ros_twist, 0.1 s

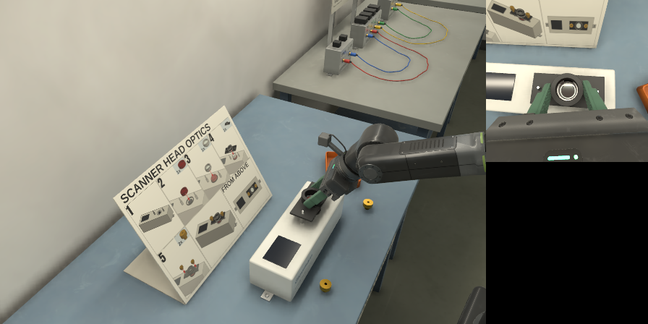R 569 77 932, 55 15 -82, 27 -96 0, 53. Base. Camera 196 796 1666, 50 -61 -62, -79 -62 -3

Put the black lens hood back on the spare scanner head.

twist: {linear: {x: -0.003, y: -0.007, z: -0.019}, angular: {x: 0.00, y: 0.00, z: 0.00}}
gripper: {position: 0.043}
cmd_vel: {linear: {x: 0.000, y: 0.000}, angular: {z: 0.00}}
